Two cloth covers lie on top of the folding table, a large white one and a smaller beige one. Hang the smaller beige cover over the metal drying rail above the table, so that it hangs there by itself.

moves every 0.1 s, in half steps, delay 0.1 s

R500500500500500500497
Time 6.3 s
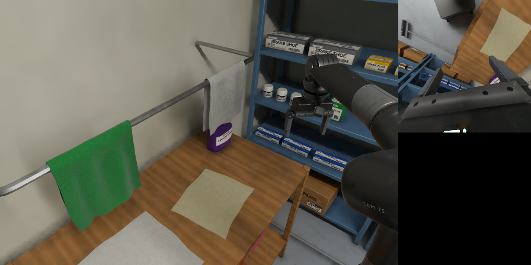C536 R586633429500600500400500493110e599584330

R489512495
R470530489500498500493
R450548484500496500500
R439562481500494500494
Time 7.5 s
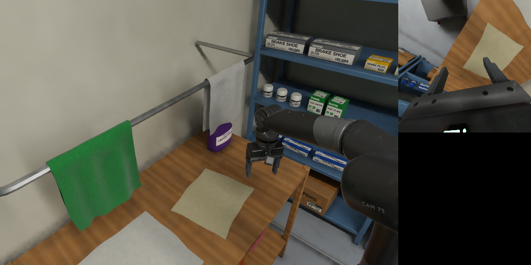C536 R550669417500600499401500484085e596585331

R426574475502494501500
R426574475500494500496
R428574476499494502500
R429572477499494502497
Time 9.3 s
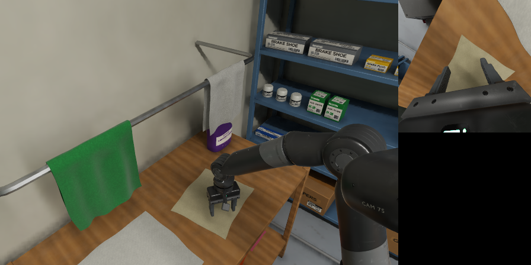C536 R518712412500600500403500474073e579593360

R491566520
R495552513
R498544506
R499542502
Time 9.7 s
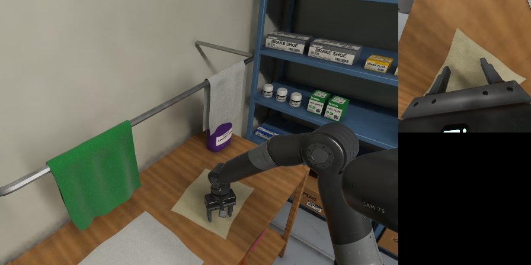C536 R516727416501600500404501473073e573600370

R500538500
R500532500
R500518500
hold
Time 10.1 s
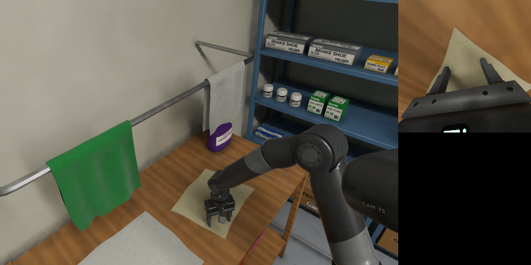C536 R516734417500600500404500473073e571603374

hold
R502516501500500500490
R502516501500500500490
R502516501498500499490
hold
R501516498500500500490
R501516498500500500490
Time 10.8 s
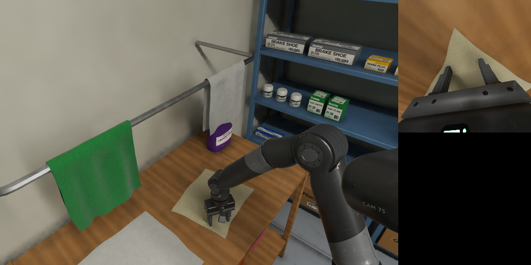C536 R516734417500600500404500473064e571603374

R501516498500500500490
R501516498498500499490
hold
R503516497500500500490
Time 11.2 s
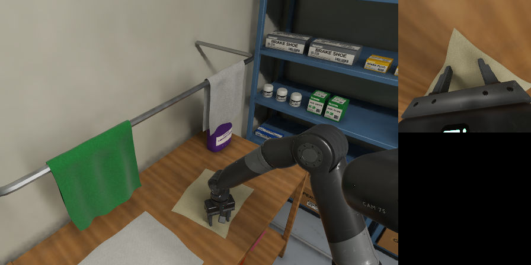C536 R516734417500600500404500472059e571603374

R503516497500500500490
R503516497498500499490
R501516498498500499490
R503516499498500499490
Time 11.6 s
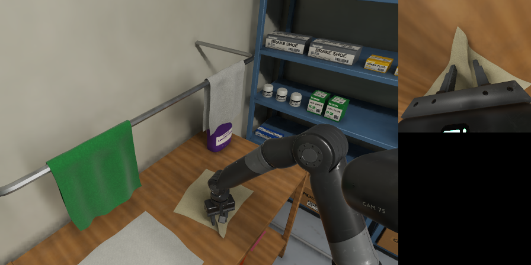C536 R516734417500600500404500472039e571603374

R503516497500500500490
R503516497500500500490
R502516496498500499490
R501516498498500499490
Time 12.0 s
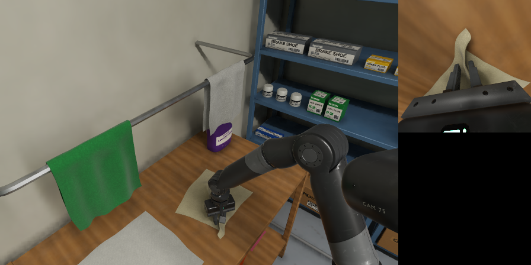C536 R516734417500600501404500472020e571603374

R503516499500500500492
R503516499500500500494
hold
hold
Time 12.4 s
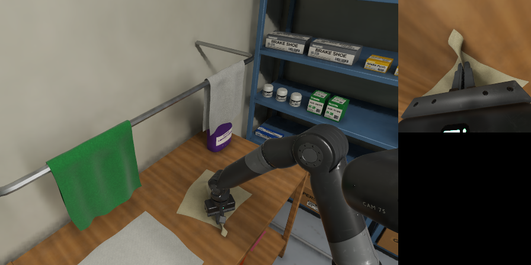C536 R516734417500600501404500472003e571603374

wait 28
R502504496497502501500
R501482498497506503500
R498450499498512506500
R496418498499516508500
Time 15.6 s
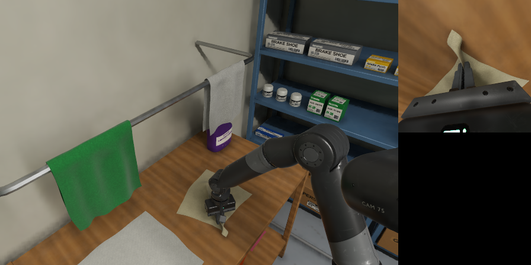C536 R516733417499600499403499474003e572602374

R496404498497520512500
R495400496496524516500
R495402496495528517500
R494408493495530517500
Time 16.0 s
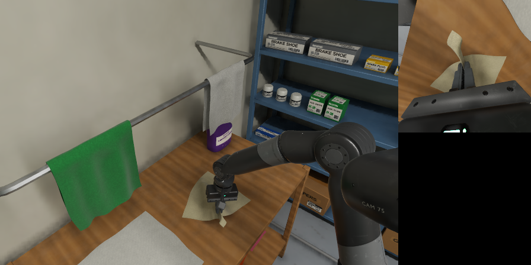C536 R515714416490599498401490489003e580595363

R494414493495532517500
R492414494494532519500
R492414494494532519500
R493414495494532519500
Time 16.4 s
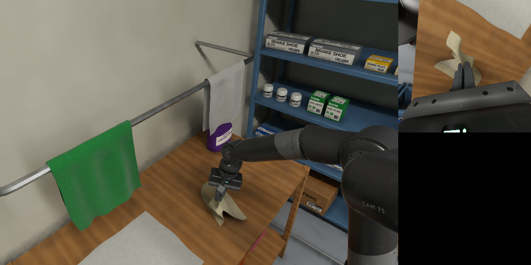C536 R514694415476597499404476513003e587589350

R492416492494532519500
R493416495494532519500
R493414495494532519500
R493414495495532517500
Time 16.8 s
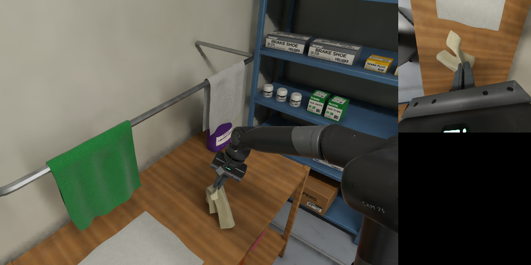C536 R512675414462593502414464537003e592586338

R493414495495532517500
R493414497494532519500
R494414498496532520500
R494414498496532520500
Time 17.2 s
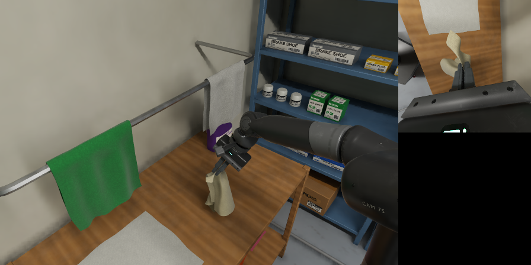C536 R511656413451587509431455557003e595584326

R493414495494532519500
R494414498494532519500
R494414498495532517500
R496412498497532518500
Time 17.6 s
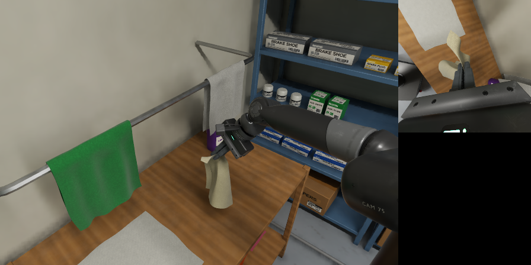C536 R510640412443580518451450572003e598584316

R497414497496532520500
R495414496494532519500
R494414498494532519500
R496414498496532520500e492506466
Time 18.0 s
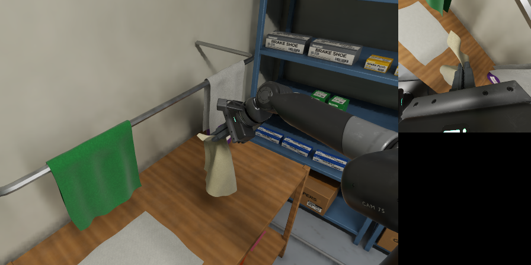C536 R509619411438572531481448583003e599585308

R497412497497532518500
R497414497495534517500
R497414497496532520500
R498416499496530520500
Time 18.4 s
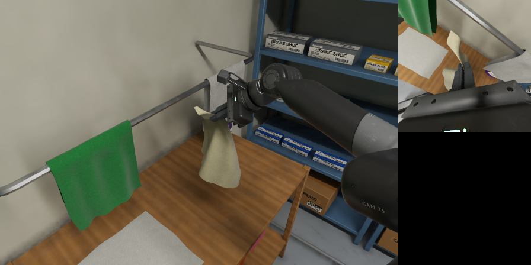C536 R508600410438565544509450586003e597586302

R500424500496528516500
R499438497496524514500
R499458497498516510500
R500480500500508504500
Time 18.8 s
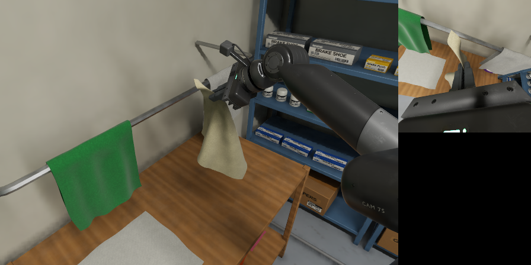C536 R508584410440559554533456584003e594587300

hold
hold
hold
hold
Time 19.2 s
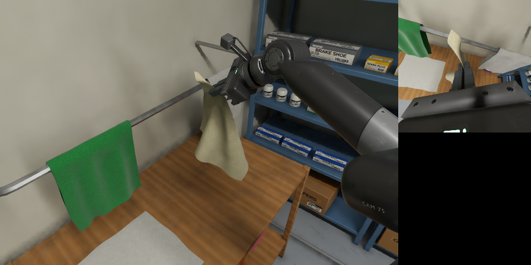C536 R508581410441557557537457582003e594587299

hold
hold
R500500500
hold
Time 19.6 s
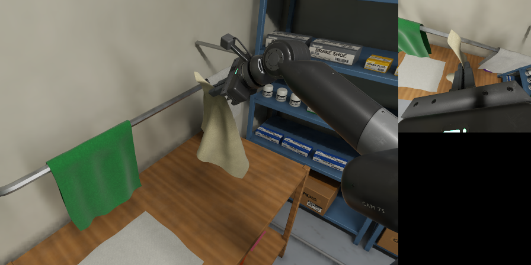C536 R508581410441557557537457582003e594587299

hold
hold
hold
hold
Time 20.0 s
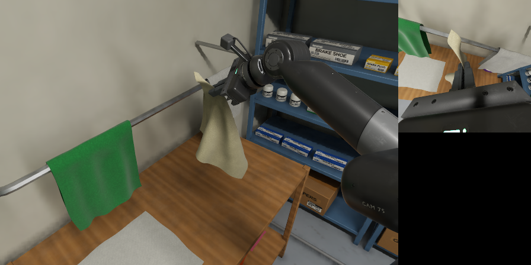C536 R508581410441557557537457582003e594587299

hold
hold
hold
hold
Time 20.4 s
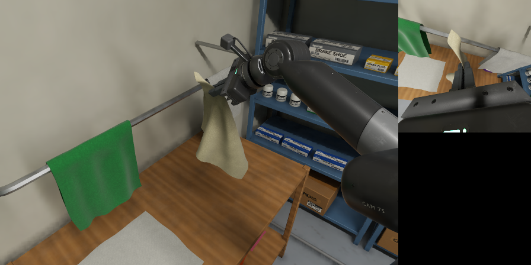C536 R508581410441557557537457582003e594587299

hold
hold
hold
hold
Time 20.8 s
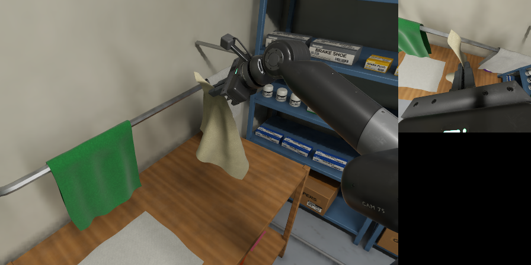C536 R508581410441557557537457582003e594587299

hold
hold
hold
hold
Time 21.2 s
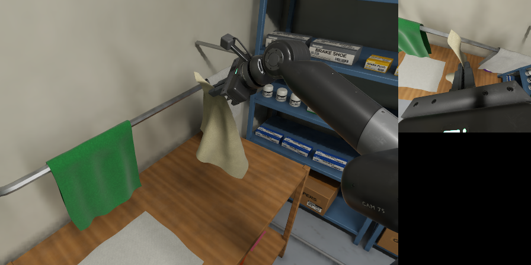C536 R508581410441557557537457582003e594587299

hold
hold
R480498516498502504500
R457496534497504507500
R438494550494506510500
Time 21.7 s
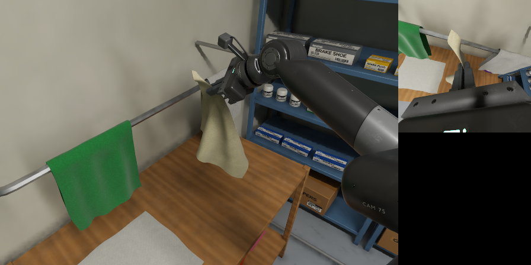C536 R505581412440557557538458582003e593586301

R427490556493508512500
R422490561494508515500
R420488562495508517500
R420488562493508517500
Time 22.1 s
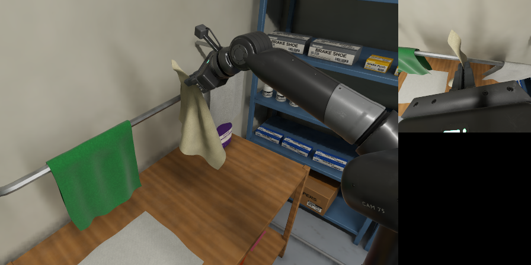C536 R489580425439554557546466582003e592584322

R423490559494506515500e477522627
R436494549495506513500e456520575
R450494536498504510500e449514533
R469494522500502506500e463508511
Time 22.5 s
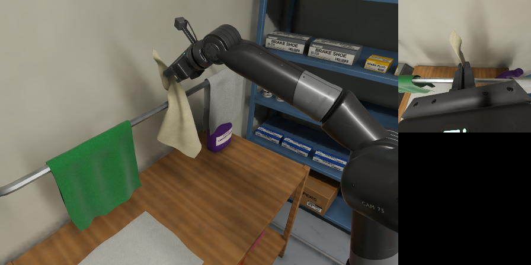C536 R476578436437552557553474581003e588588349

hold
hold
R502500501
hold
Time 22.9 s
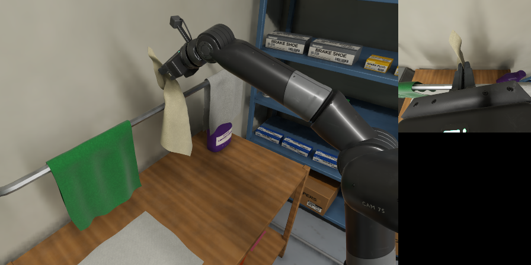C536 R472578438436550558554476581003e583589350

hold
hold
R500498500
hold
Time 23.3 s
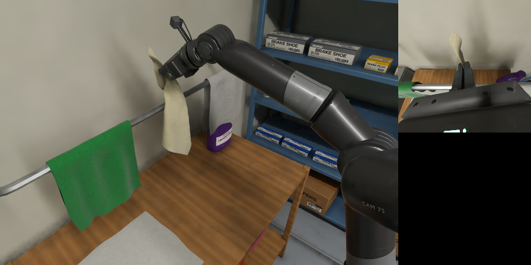C536 R472578439436550558554476581003e583589350

hold
hold
hold
hold
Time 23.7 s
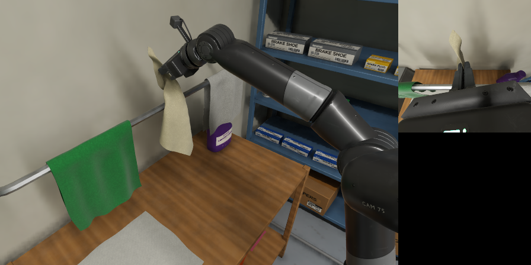C536 R472578439436550558554476581003e583589350

hold
hold
hold
hold
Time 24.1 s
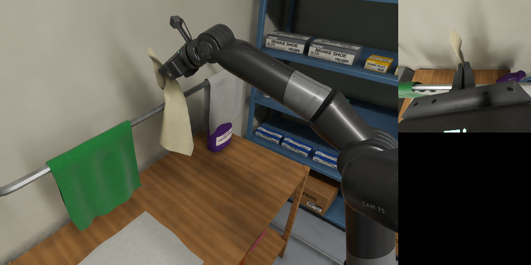C536 R472578439436550558554476581003e583589350

hold
hold
hold
hold
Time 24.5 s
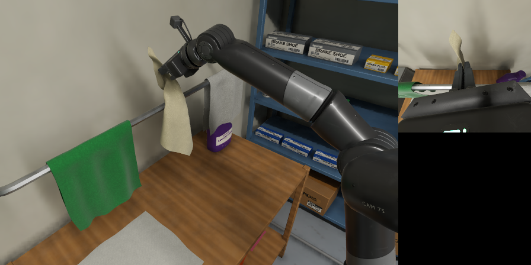C536 R472578439436550558554476581003e583589350

hold
hold
hold
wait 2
R489510511
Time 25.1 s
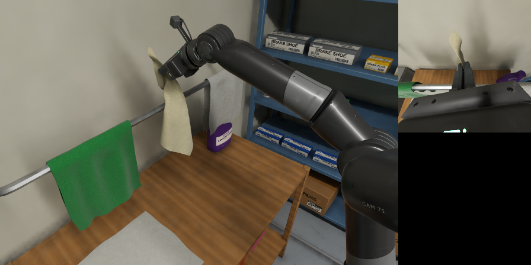C536 R472578439436550558554476581003e583589350

R476518520
R467528527e472512521
R467530527e470512515
R468534525e474512515
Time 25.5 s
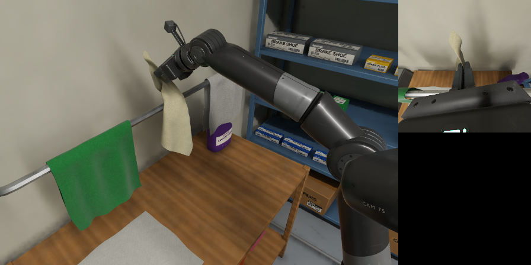C536 R466582443436550558554476581003e579591354

R472538525e479510515
R474544521e483508510
R476546520e485506509
R482540516e488506508
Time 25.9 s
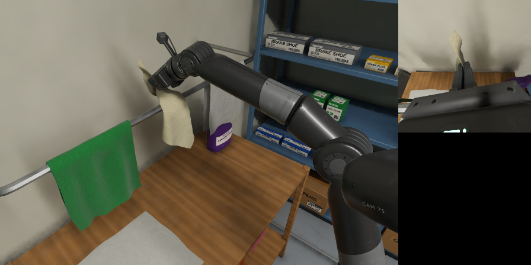C536 R460591448436550558554476581003e574593357

R485530511500500500540e491504505
R491516507500500500540
R498506504500500500540
R500500500500500500540
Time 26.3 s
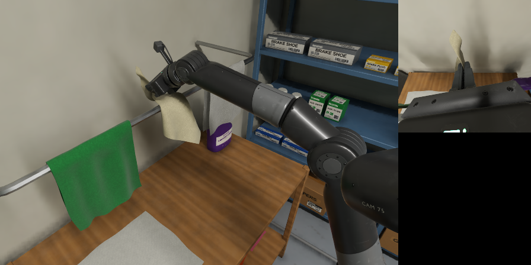C536 R457597451436550558554476581006e572595358

R501500498500500500540
R500500500500500500540
R500498500499500502540
R500500500500500500540
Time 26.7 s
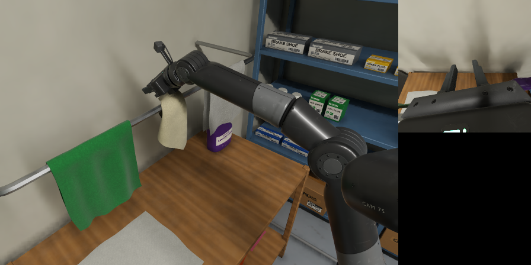C536 R457597450436550558554476581042e572594358

R502500501500500500540
R500500500500500500540
R500498500500500500540
R500498500500500500537
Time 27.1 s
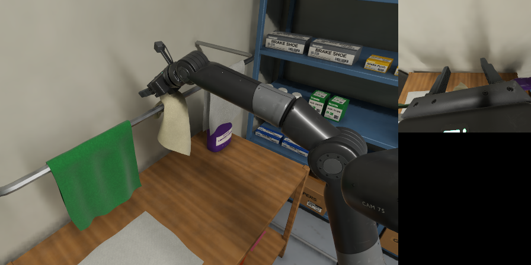C536 R457597450436550558554476581078e572594358

hold
hold
hold
hold
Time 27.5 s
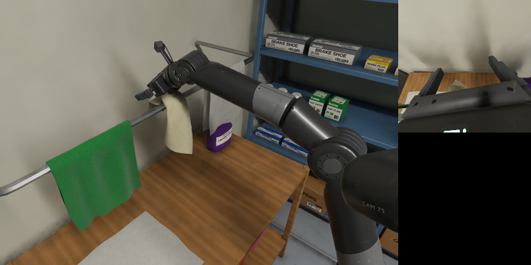C536 R457597451436550558554476581110e572594358

hold
hold
hold
hold
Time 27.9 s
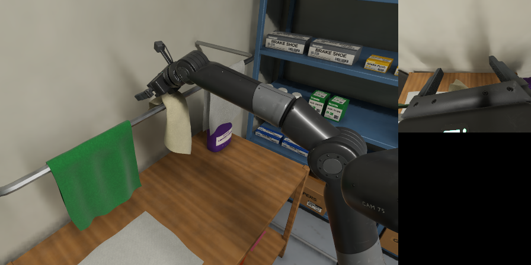C536 R457597451436550558554476581110e572595358

hold
hold
hold
hold
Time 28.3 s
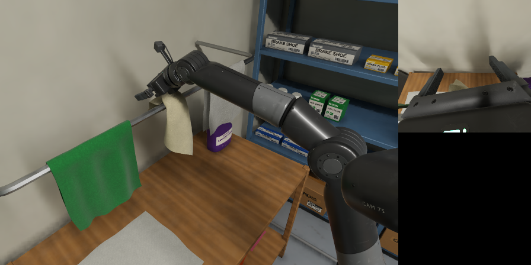C536 R457597451436550558554476581110e572594358

hold
hold
hold
R510482491
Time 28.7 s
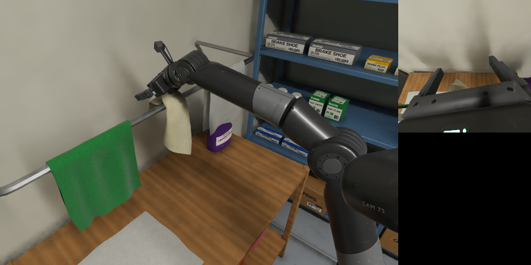C536 R457597450436550558554476581110e572594358

R521464481
R534444471
R542434468
R552430459
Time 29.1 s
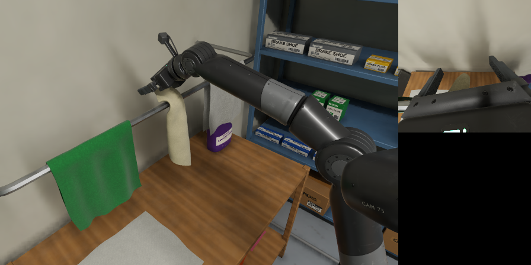C536 R463588446435550558554476581110e575593355

R561438454
R568452452500502500500
R573470455500504500500
R576484454500506500500
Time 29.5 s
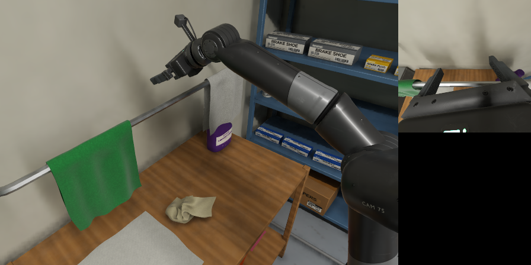C536 R474577438436550558554476580110e583588345

R578492454
R577496456499504497500
R575498460499504497500
R562498465498504499500
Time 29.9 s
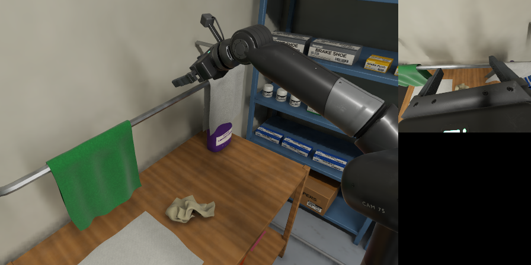C536 R493574426438550561557476578110e594584327

R548498474
R525500487
hold
R500500500
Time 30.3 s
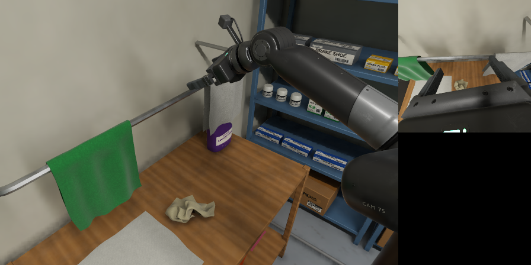C536 R502574422439550561558477578110e599584317

hold
R501502498501500498500
R501520498501494492500
R502542496500488485500
R503562497500484480500
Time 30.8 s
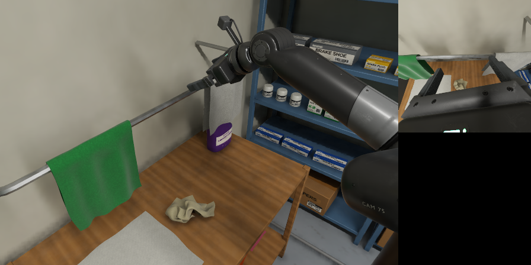C536 R502576422439551560556475579110e599584317

R505572493499480476500
R505578493498476473500
R505582493499476471500
R507584494500476470500
